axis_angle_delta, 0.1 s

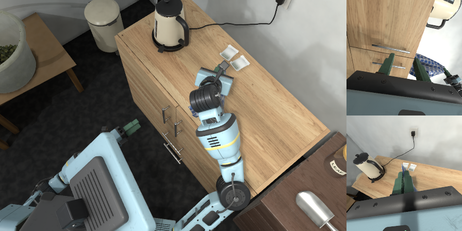R 710 -395 851, 84 -23 -49, -26 -97 1, 4. L 634 -61 428, 71 -71 4, -2 3 100, 50. Camera 121 -319 1767, 39 7 -92, 12 -99 -2

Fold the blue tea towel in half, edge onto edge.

right position: -1.0 0.0 3.4; rotation: -0.21 -0.85 -0.49 3.1; gripper: 0.6
left position: 0.0 0.0 0.0
